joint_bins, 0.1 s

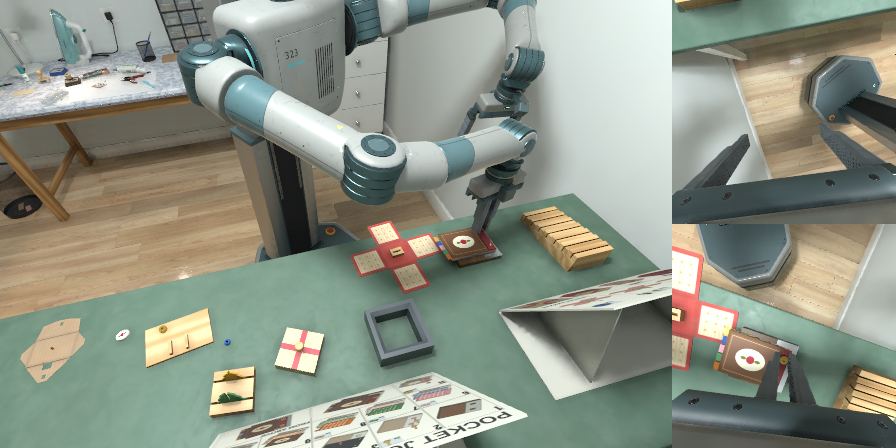R joints 82 -3 -95 73 -97 83 -84, 606 133 46, 0 0 -100, 33 94 0, 15. L joints 107 62 -120 120 98 -83 21, 446 374 112, -22 5 -97, -54 -84 8, 128. Torso joints 701. Base. Camera 804 -549 707, -52 46 -72, 70 71 -4

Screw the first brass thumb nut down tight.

127 128 129 129 126 129 170 14 128 128 128 128 128 128 128 255 128 128 128 128
